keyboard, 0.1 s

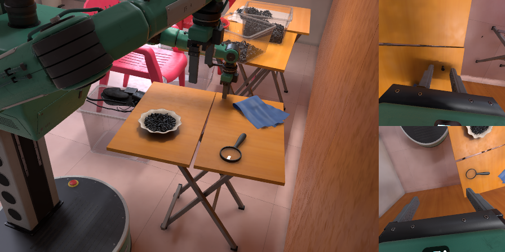R 55 386 794, 0 100 0, 36 0 93, 110. L 226 806 1399, 0 100 0, 36 0 93, 38. Camera 1453, 4 58 81, 100 -6 0

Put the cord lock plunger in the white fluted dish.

L> f2
